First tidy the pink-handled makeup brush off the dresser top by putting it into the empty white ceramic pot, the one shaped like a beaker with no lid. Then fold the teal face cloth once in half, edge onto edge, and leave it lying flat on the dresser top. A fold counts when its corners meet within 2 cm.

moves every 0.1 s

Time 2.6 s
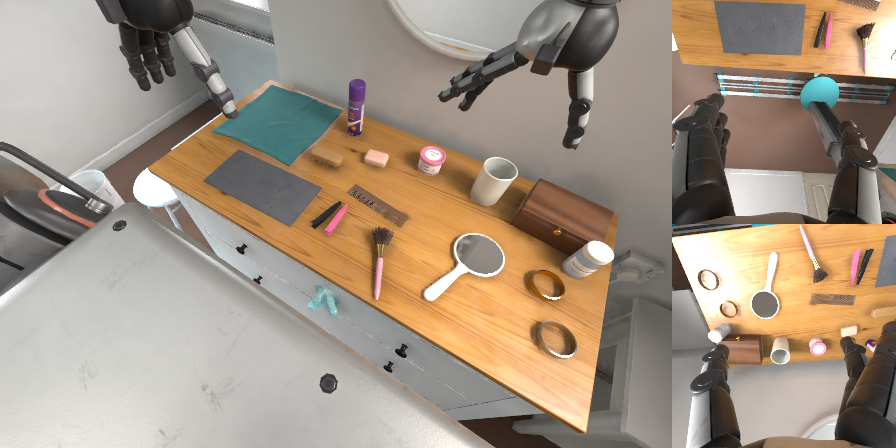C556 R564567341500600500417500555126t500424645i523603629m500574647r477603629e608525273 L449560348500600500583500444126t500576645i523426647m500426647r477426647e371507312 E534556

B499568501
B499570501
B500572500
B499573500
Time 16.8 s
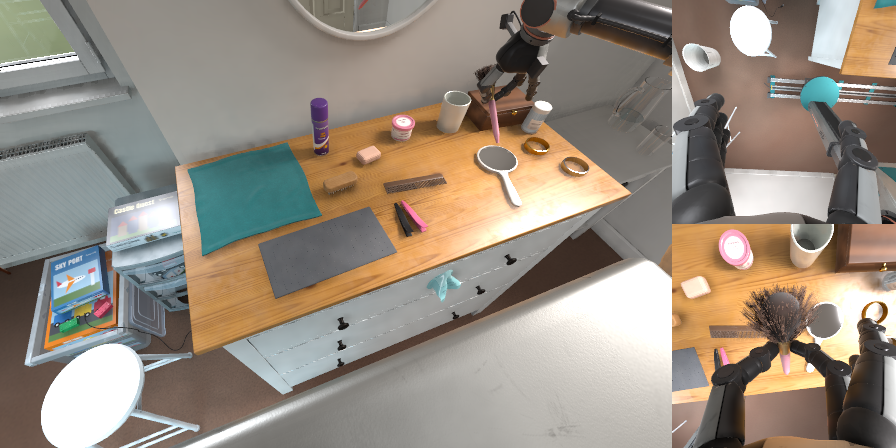C555 R589597411494596527596498526010t500486645i523586642m500513646r477586642e631545318 L376560258500600500594500535126t500576645i523426647m500426647r477426647e363507176 E480555

R504477549525517505500t500512495i500495503m500482492r500495503
R504482551525517504500i500496502m500481492r500496502
R504487554525516503500i500497501r500497501e492501509
R504494555524515501500
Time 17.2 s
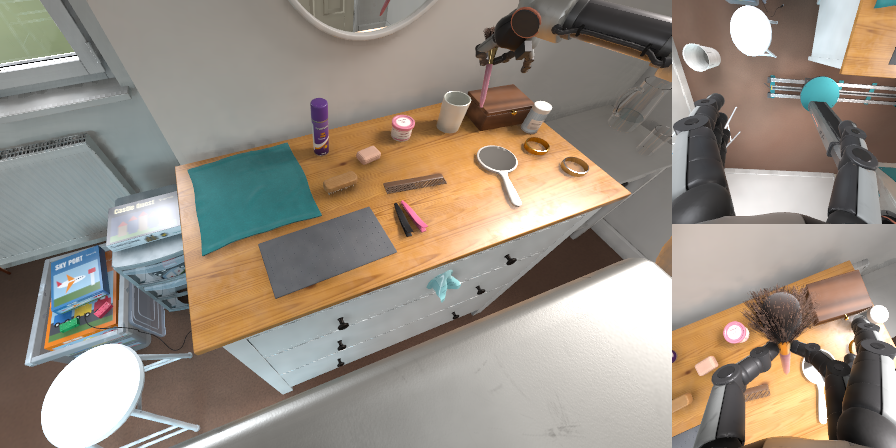C555 R591590431499583556600499504009t500486645i523581644m500513646r477581644e629546321 L376560258500600500594500535126t500576645i523426647m500426647r477426647e363507176 E480555

R502501554522514500500i500498501r500498501
R502509549518512499500i500497501r500497501
R502514541514508499500
R501515531510505499500
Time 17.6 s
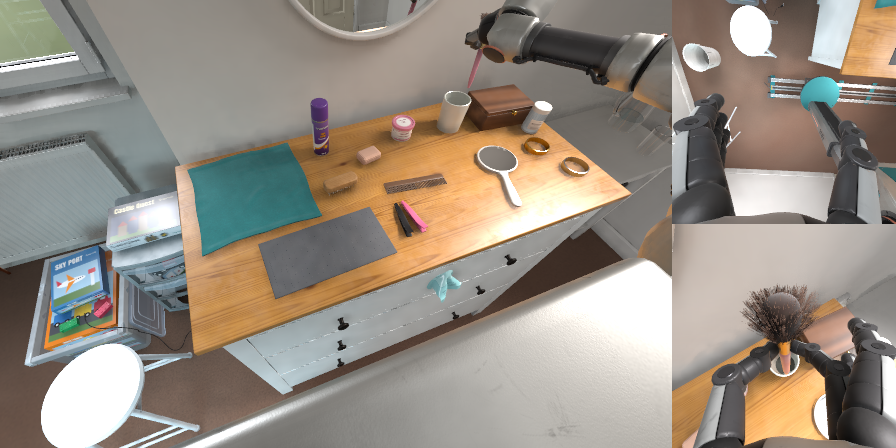C555 R593593454511565576599500486009t500486645i523577645m500513646r477577645e620550330 L376560258500600500594500535126t500576645i523426647m500426647r477426647e363507176 E480555

R501512520506503499500
R500508511
R500505504m500482492
Rt500507497m500488495
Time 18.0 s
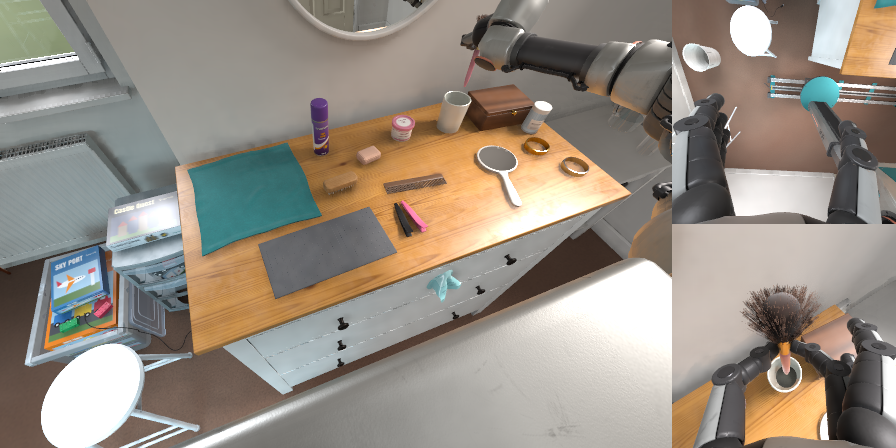C555 R594595459513562578599500484009t500486645i523577645m500513646r477577645e615553334 L376560258500600500594500535126t500576645i523426647m500426647r477426647e363507176 E480555

Rt500505498i500501500m500492497r500501500
Ri500502499r500502499
R499502500
R498505500i500502499r500502499
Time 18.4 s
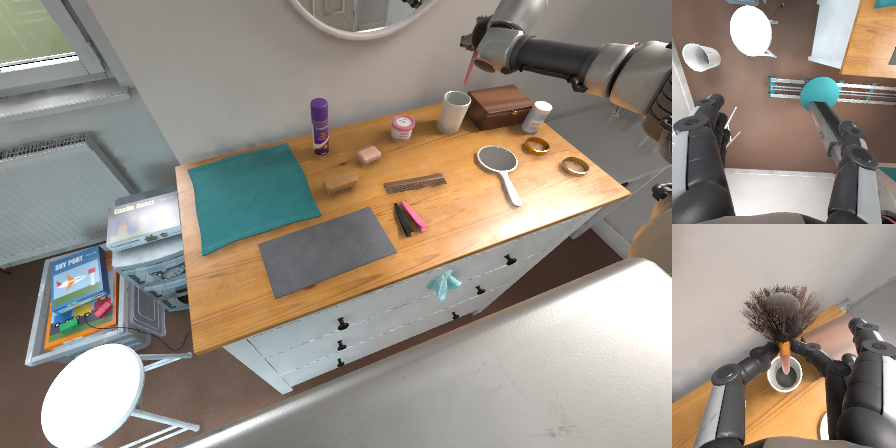C555 R593596459513562578599500484010t500486645i523578645m500514646r477578645e615553334 L376560258500600500594500535126t500576645i523426647m500426647r477426647e363507176 E480555

R497511500501500500500
R496521499e498506502
R496531498e497511502
R497538498e497522500
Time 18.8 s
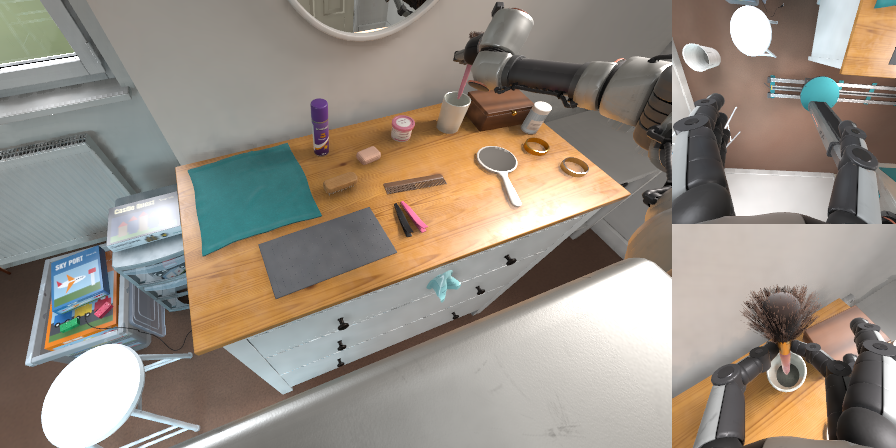C555 R592607459513561578599500484010t500486645i523580644m500514646r477580644e614557334 L376560258500600500594500535126t500576645i523426647m500426647r477426647e363507176 E480555

R499541497e497531498
R500539497e496531498
R501533497e496527497
R500525497e496523498
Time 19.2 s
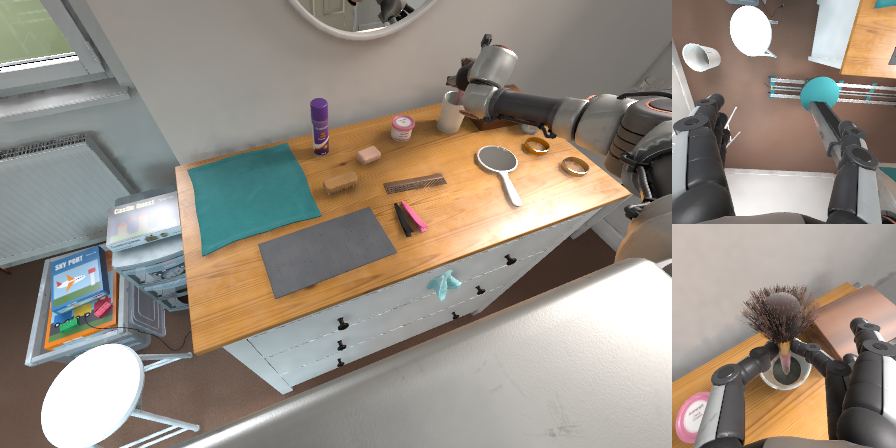C555 R592622457513561578599500484010t500486645i523580644m500514646r477580644e613569333 L375560258500600500594500535126t500576645i523426647m500426647r477426647e363507176 E480555

R499517498e496518499
R500510499e498511498
R500505499e499507499
R500502500
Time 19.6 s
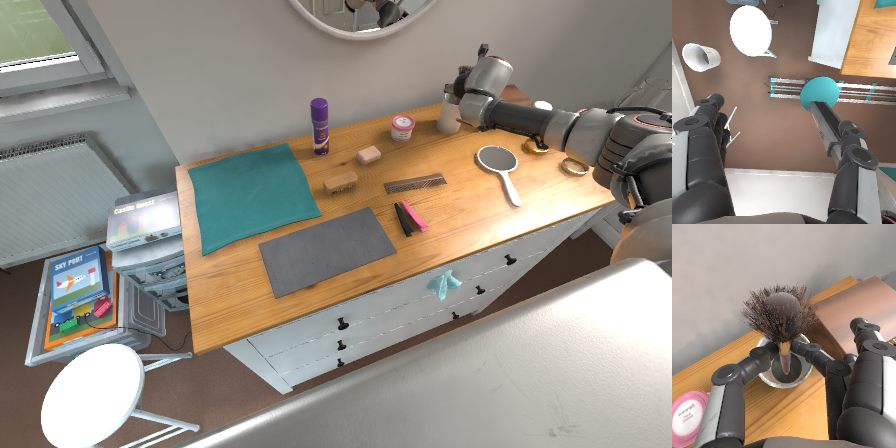C555 R592626457513561578599500484010t500486645i523580644m500514646r477580644e612574332 L376560258500600500594500535126t500576645i523426647m500426647r477426647e363507176 E480555

hold
hold
R500499500t500505498m500492497
R500498500t500502500m500496499
Rt500499500m500501500e500503499
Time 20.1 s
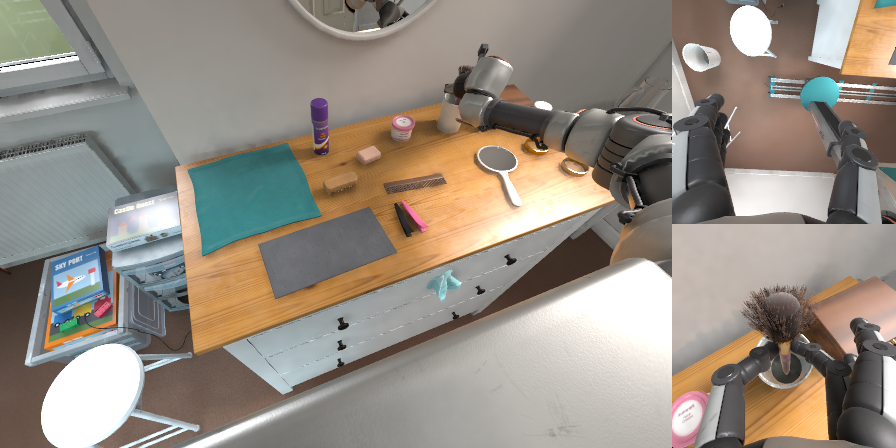C555 R592626457513561578599500484011t500485645i523580644m500514647r477580644e612575332 L376560258500600500594500535126t500576645i523426647m500426647r477426647e363507176 E480555

Rt500499500
Rt500498500m500502500
Rt500498500m500502500
Rt500496500m500504500
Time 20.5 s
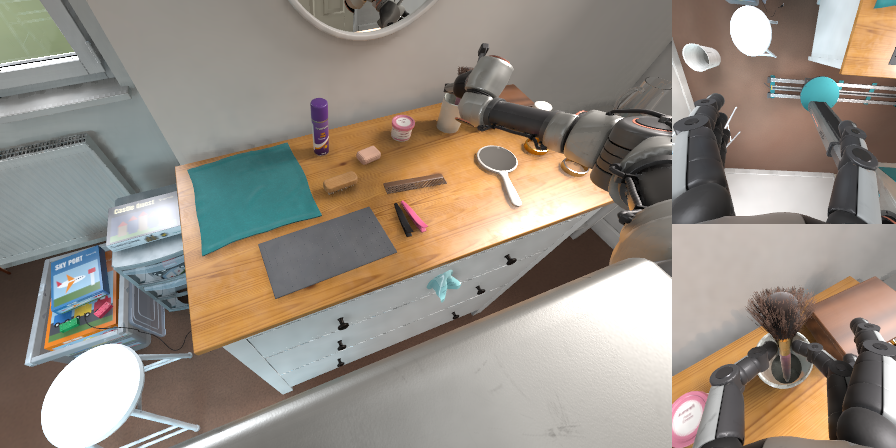C555 R592626457513561578599500484016t500483645i523580644m500517647r477580644e611575332 L376560258500600500594500535126t500576645i523426647m500426647r477426647e363507176 E480555

Rt500490500i500511494m500509500r500511494 Li500497499r500497499
Rt500488500i500516491m500511500r500516491 Li500489495r500489495
Ri500516490r500516490 Li500480489r500480489
Ri500513491r500513491 Li500481488r500481488
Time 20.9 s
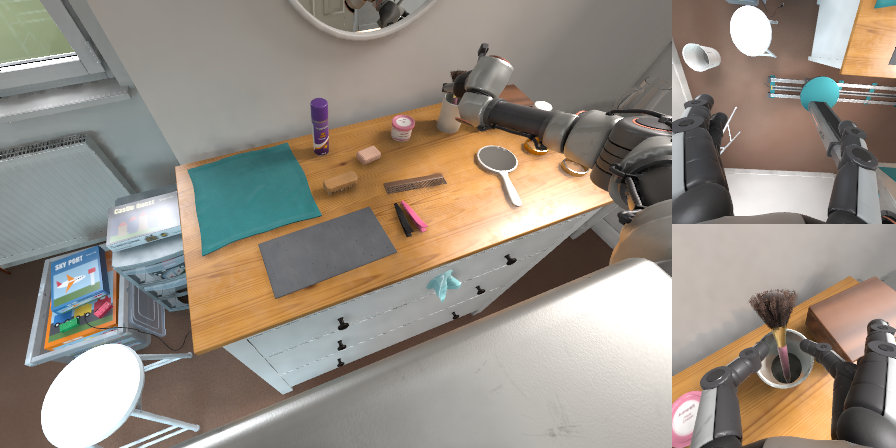C555 R592626457513561578599500484037t500473645i523595636m500527647r477595636e611575332 L376560258500600500594500535126t500576645i523413640m500426647r477413640e363507176 E480555

Ri500508493r500508493 Li500484489r500484489
Ri500506495r500506495 Li500489492r500489492
Li500494496r500494496
Li500495496r500495496
Lt500499500m500501500
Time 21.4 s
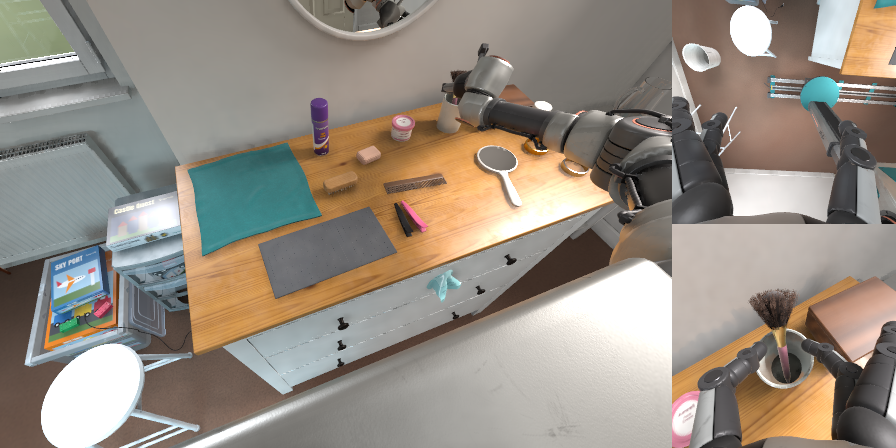C555 R592626457513561578599500484040t500471645i523602629m500528647r477602629e611575332 L376560258500600500594500535126t500576645i523399631m500426647r477399631e363507176 E480555

R499498498 L499504502501501501500t500493500m500507500
R499494495 L497509504503501502500t500488500m500512500
R498487489e511499492 L492519506506503504500t500489500m500512500
R498479484e516497488 L488529510510505506500t500490500m500511500
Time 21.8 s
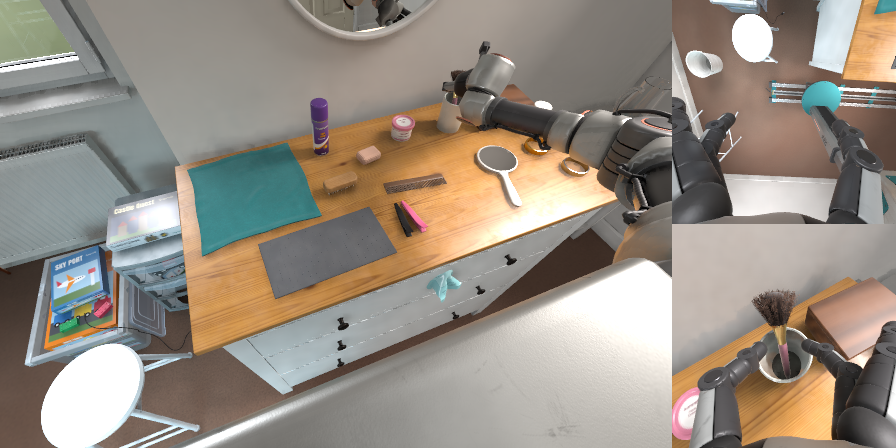C555 R591623454513561578599500484040t500471645i523602629m500528647r477602629e614575330 L374564260497600505595501532111t500566645i523397629m500437647r477397629e361511175 E480555

R496473479499500499500 L485539514513506507500t500492500m500511500
R493469475499499499500 L483546516516507509500m500511500e497525487
R487471472497496497500 L481550518517507510500t500494500m500511500e502515485
R480475470493493494500 L481550519518508509500t500494499m500511500e504508488
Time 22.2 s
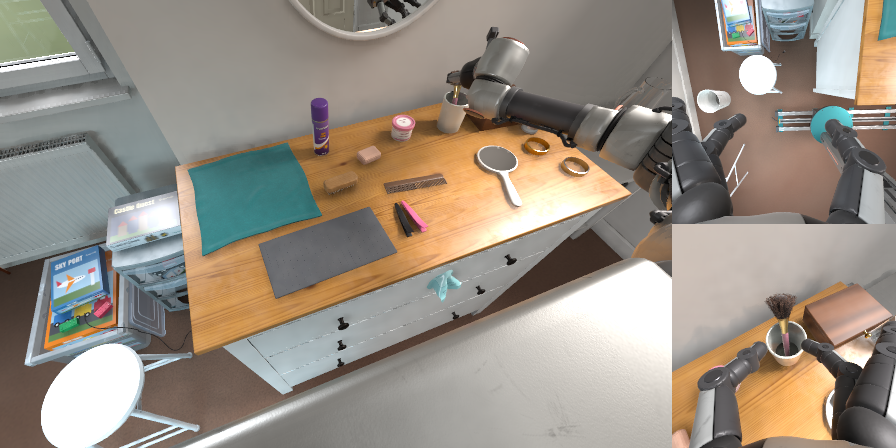C555 R588611444512562577599497486040t500471645i523602629m500528647r477602629e623570325 L366584268487595527597507524091t500558646i523397629m500449647r477397629e359521171 E480555

R470480469489489490500 L484547521517509508500t500493499m500511500e499511494
R461484468486485486500 L487545523515509508500t500492499m500511500e493515503
R453489469484481484500 L494538528510511506500t500491500m500512500
R449492470483479484500 L503530535505513503500t500491500m500512500
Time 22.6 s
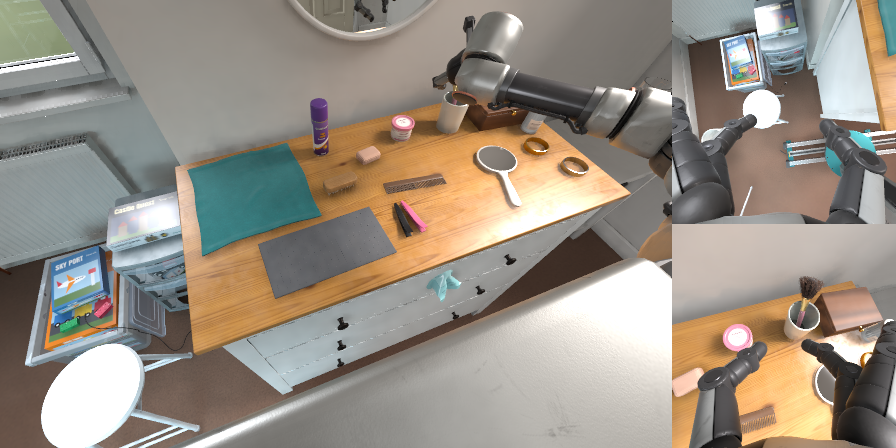C555 R572604430510573568597478510040t500471645i523602629m500528647r477602629e622565327 L361603279483586548599513511071t500551645i523397629m500462647r477397629e355529173 E480555

R447495472483477485500 L513520542500515501500t500491500m500506500
R445497473482476486500e474490523 L522513547495517501500t500491500m500506500
R444499475482475487500 L527509550492519501500t500491500
R443499478483474488500 L527508551491519500500t500489500e491574570
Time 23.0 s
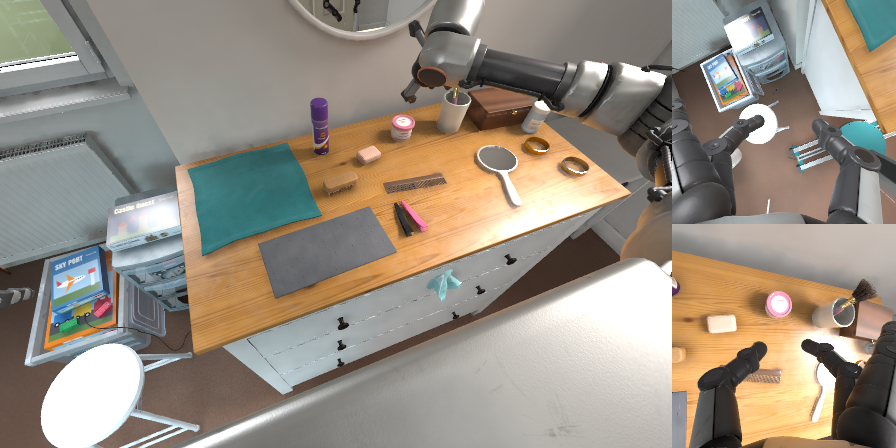C555 R549602417506586551580466549040t500471645i523602629m500528647r477602629e612561335 L370609298495589546598514484053t500541645i523397629m500470647r477397629e346556193 E480555

R442500480484473490500 L528507551491518500500t500489500
R442499482485473492500 L529507551491519500500t500495499i500501501m500510498r500501501
R442499484485472494500 L529507551491519501500t500499500i500500501m500501500r500500501
R442499485485472495500e455487519 L529507551491518502500t500497500
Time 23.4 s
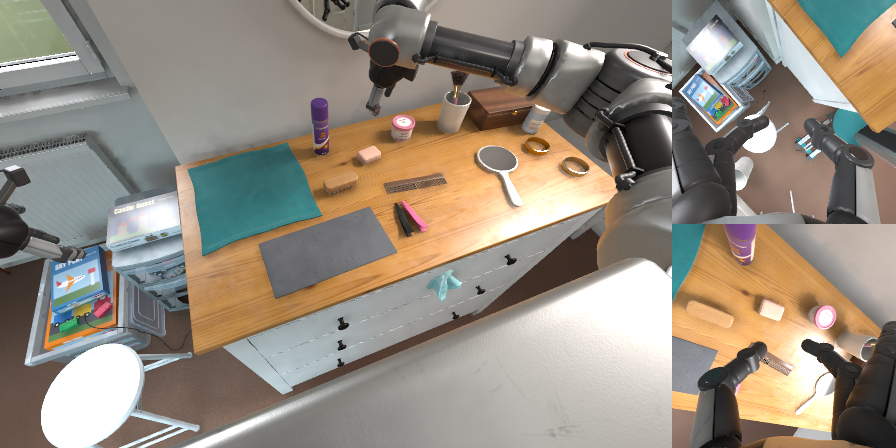C555 R523602409501595531548472583040t500471645i523602629m500528647r477602629e595559345 L382613320507594532589509455039t500533645i523397629m500476646r477397629e349578226 E480555

R442499486486472496500e452486517 L530507551492518504500
R441499486486472496500e447490514 L529507551492519505500
R442503487487472497500e445493511 L529508550493519505500t500498500i500499499m500499500r500499499
R444508488488473497500 L529508550493518505500
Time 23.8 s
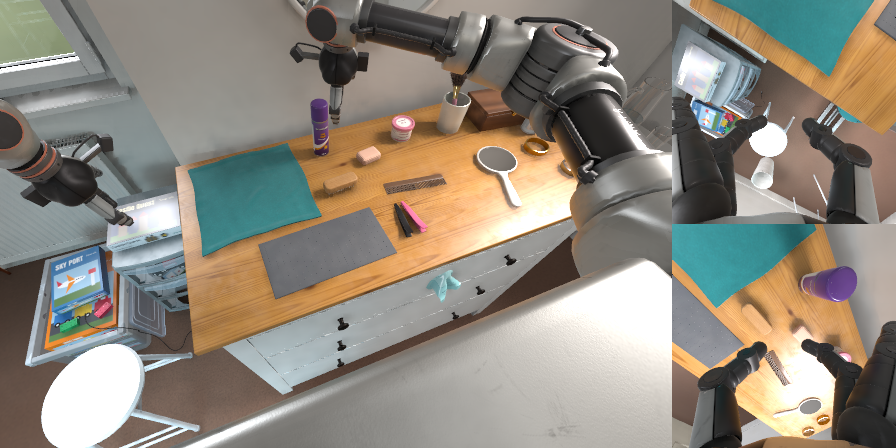C555 R501603403498599513512488598040t500471645i523602629m500528647r477602629e571555351 L394616339508598519574506433040t500531645i523399630m500473647r477399630e360581257 E480555

R448515489491475497500 L529508550493518506500
R452524490494477498500 L529507550494519506500
R461531493497481500500 L527507546495517505500
R469532495500485500500 L523506540495514505500
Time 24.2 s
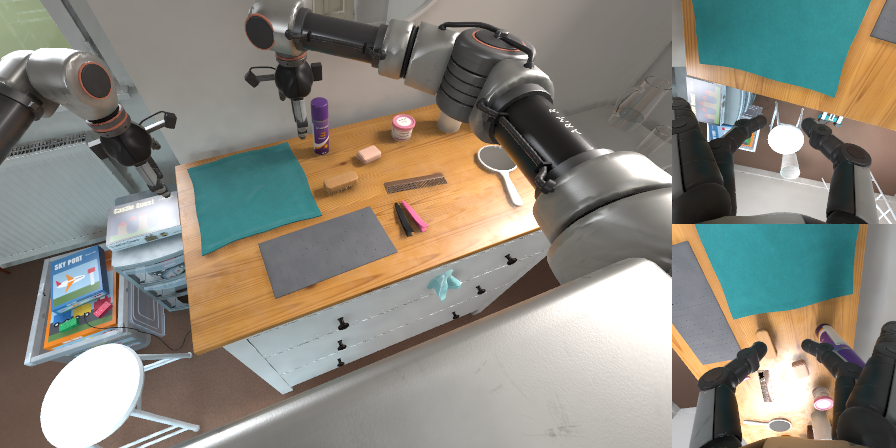C555 R477612398500600499472501596040t500471645i523602629m500528647r477602629e549557351 L408619363504600504550502413040t500530645i523399630m500472647r477399630e379574283 E480555

R478526497501489500500 L516505529497510504500
R486517498501493501500 L510503518499507502500
R492509499501497501500 L504502509500504501500
hold
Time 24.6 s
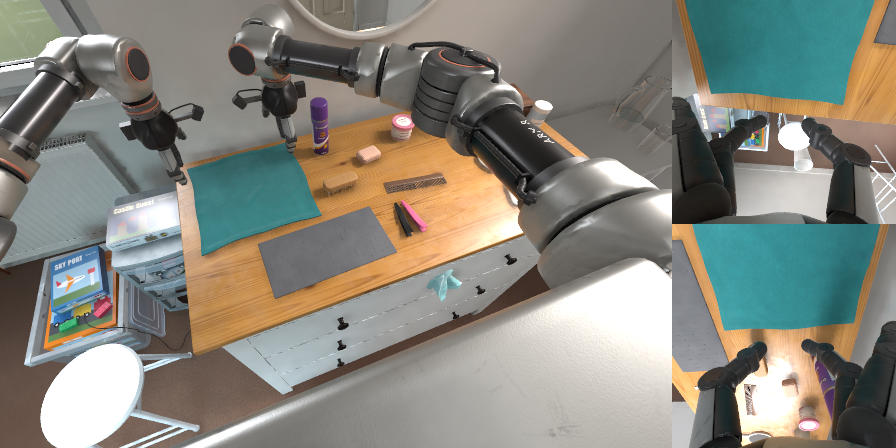C555 R470620397500600499461501592040t500471645i523602629m500528647r477602629e541561350 L413620372501600499539499408040t500530645i523399630m500472647r477399630e391570292 E480555

hold
R501500500
hold
hold
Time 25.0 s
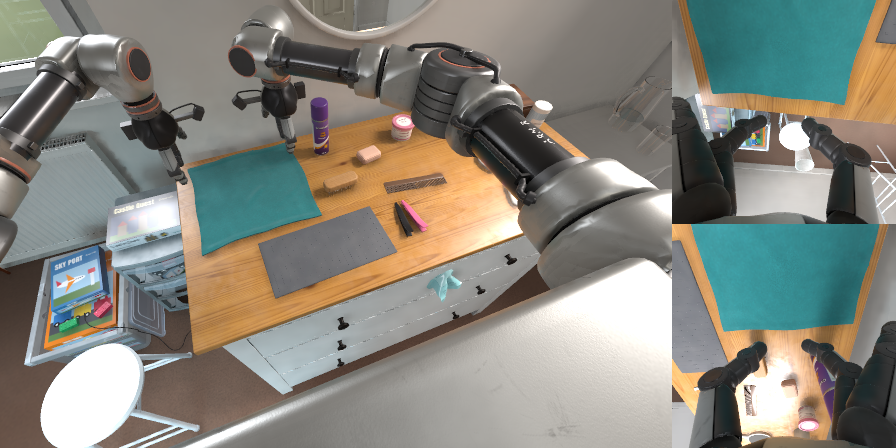C555 R470620397500600500461500592040t500471645i523602629m500528647r477602629e541562350 L413620372500600500539500408040t500530645i523399630m500472647r477399630e391570292 E480555

R500504501 L500505501
R501511502 L500511502
R503521503 L500521504
R505531505e499511498 L500531506
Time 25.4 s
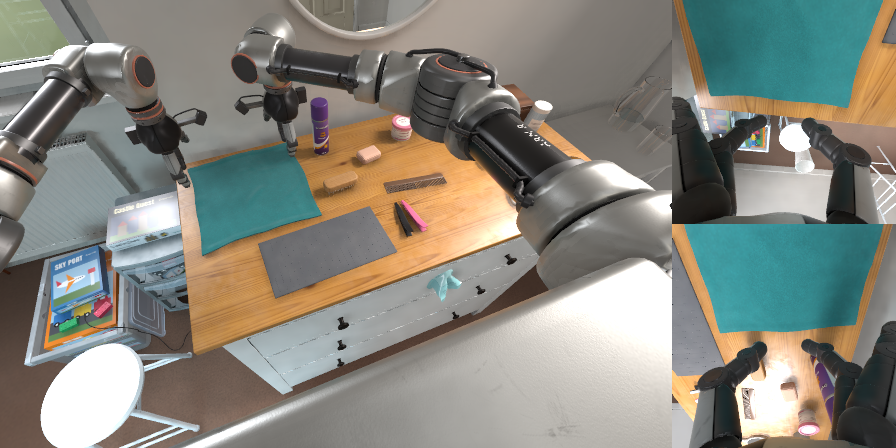C555 R470623398500600500461500592040t500471645i523602629m500528647r477602629e541564350 L413623373500600500539500408040t500530645i523399630m500472647r477399630e392571293 E480555

R505540505 L500539506
R505543505 L500543505
R503541502 L500541503
R501534501501501500500 L500534502
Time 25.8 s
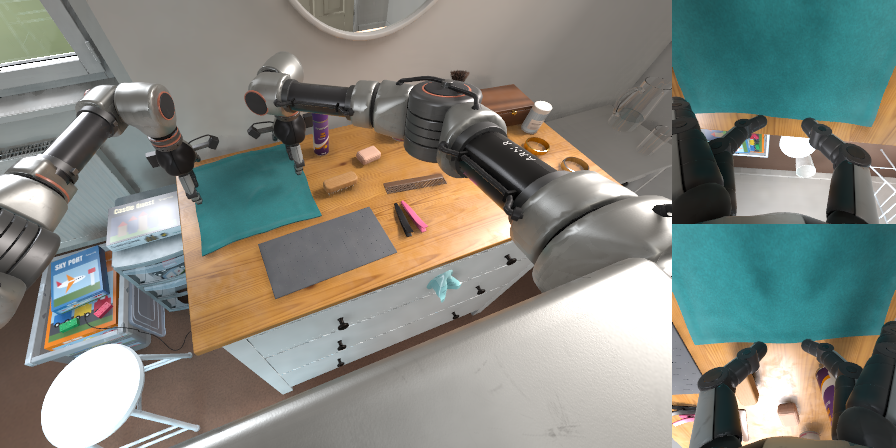C555 R472643399500600499461501592040t500471645i523602629m500528647r477602629e539572347 L413643375500600499539499408040t500530645i523399630m500472647r477399630e398578294 E480555

R500525500 L500525500
R500517500 L500517500
R500510499 L500511500
R500506500 L500506500
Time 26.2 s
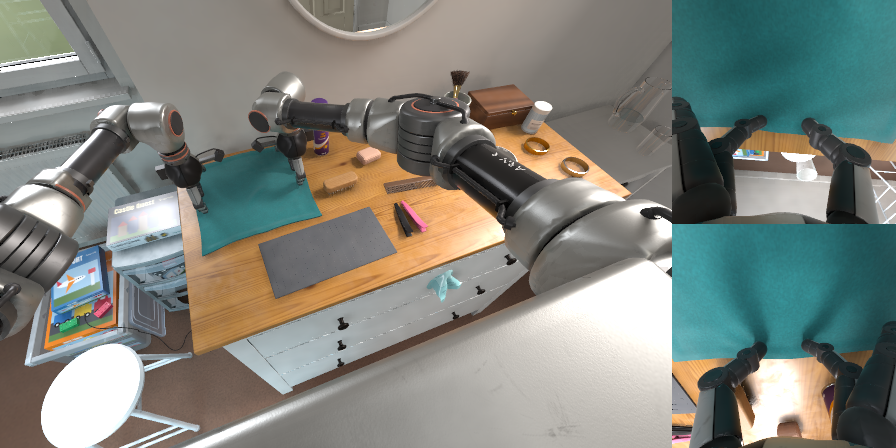C555 R472652400500600500462500593040t500471645i523602629m500528647r477602629e537577346 L413651375500600500539500408040t500530645i523399630m500472647r477399630e401581294 E480555

L500503500
hold
Rt500499500
hold
Rt500501500m500499500 Lt500499500m500501500
R500502500t500505500m500495500 Lt500495500m500505500
